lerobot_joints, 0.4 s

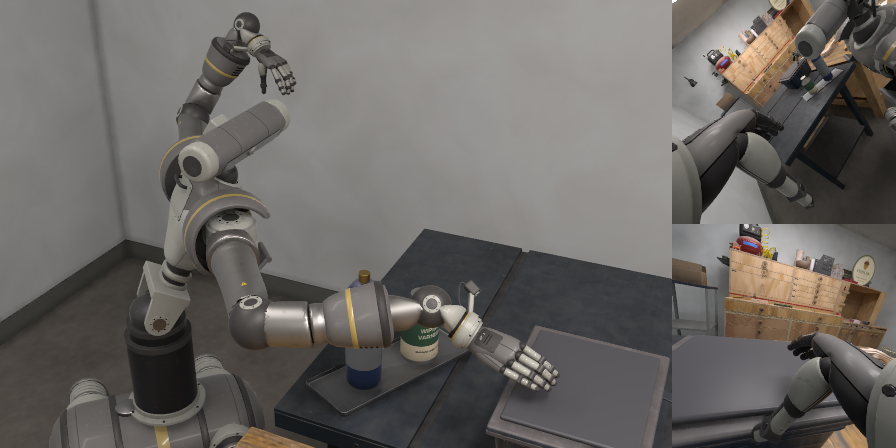R joints 118 101 -81 84 -131 43 -98, 586 -748 194, 63 -12 -77, 23 -92 33, 81, tips 13 -18 99, 17 97 99, 3 98 101, -10 98 97, -23 95 80. L joints 125 84 -39 99 138 -104 -25, 444 362 378, 8 -19 -98, -36 91 -21, 81, tips 13 10 103, 18 -89 104, 3 -90 105, -11 -90 102, -24 -88 86. Torso joints 143. Camera -91 -1706 1049, 29 84 -45, 94 -33 -1
{"right_j1.pos": 118.4, "right_j2.pos": 100.6, "right_j3.pos": -81.5, "right_j4.pos": 84.2, "right_j5.pos": -131.3, "right_j6.pos": 43.0, "right_j7.pos": -98.0, "right_grip.pos": 100, "right_thumb_x.pos": 12.7, "right_thumb_y.pos": -18.1, "right_thumb_z.pos": 98.9, "right_index_x.pos": 17.5, "right_index_y.pos": 97.1, "right_index_z.pos": 99.5, "right_middle_x.pos": 3.4, "right_middle_y.pos": 97.7, "right_middle_z.pos": 101.1, "right_ring_x.pos": -10.4, "right_ring_y.pos": 97.9, "right_ring_z.pos": 97.5, "right_little_x.pos": -23.3, "right_little_y.pos": 95.2, "right_little_z.pos": 80.4, "left_j1.pos": 125.3, "left_j2.pos": 84.5, "left_j3.pos": -39.4, "left_j4.pos": 98.6, "left_j5.pos": 138.5, "left_j6.pos": -104.4, "left_j7.pos": -24.9, "left_grip.pos": 100, "left_thumb_x.pos": 12.6, "left_thumb_y.pos": 10.3, "left_thumb_z.pos": 103.3, "left_index_x.pos": 17.7, "left_index_y.pos": -89.0, "left_index_z.pos": 104.3, "left_middle_x.pos": 3.4, "left_middle_y.pos": -89.5, "left_middle_z.pos": 105.3, "left_ring_x.pos": -10.5, "left_ring_y.pos": -90.1, "left_ring_z.pos": 102.1, "left_little_x.pos": -23.6, "left_little_y.pos": -87.9, "left_little_z.pos": 85.7, "t1.pos": 142.8}

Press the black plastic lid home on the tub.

{"right_j1.pos": 119.0, "right_j2.pos": 89.4, "right_j3.pos": -76.5, "right_j4.pos": 68.2, "right_j5.pos": -119.3, "right_j6.pos": 47.7, "right_j7.pos": -108.6, "right_grip.pos": 100, "right_thumb_x.pos": 12.9, "right_thumb_y.pos": -17.7, "right_thumb_z.pos": 99.2, "right_index_x.pos": 17.3, "right_index_y.pos": 97.5, "right_index_z.pos": 99.6, "right_middle_x.pos": 3.5, "right_middle_y.pos": 97.9, "right_middle_z.pos": 101.0, "right_ring_x.pos": -10.3, "right_ring_y.pos": 98.0, "right_ring_z.pos": 97.4, "right_little_x.pos": -23.2, "right_little_y.pos": 95.2, "right_little_z.pos": 80.4, "left_j1.pos": 125.3, "left_j2.pos": 84.4, "left_j3.pos": -39.4, "left_j4.pos": 98.6, "left_j5.pos": 138.5, "left_j6.pos": -104.4, "left_j7.pos": -24.9, "left_grip.pos": 100, "left_thumb_x.pos": 12.6, "left_thumb_y.pos": 10.3, "left_thumb_z.pos": 103.3, "left_index_x.pos": 17.7, "left_index_y.pos": -89.0, "left_index_z.pos": 104.3, "left_middle_x.pos": 3.4, "left_middle_y.pos": -89.5, "left_middle_z.pos": 105.3, "left_ring_x.pos": -10.5, "left_ring_y.pos": -90.1, "left_ring_z.pos": 102.1, "left_little_x.pos": -23.6, "left_little_y.pos": -87.9, "left_little_z.pos": 85.7, "t1.pos": 142.6}
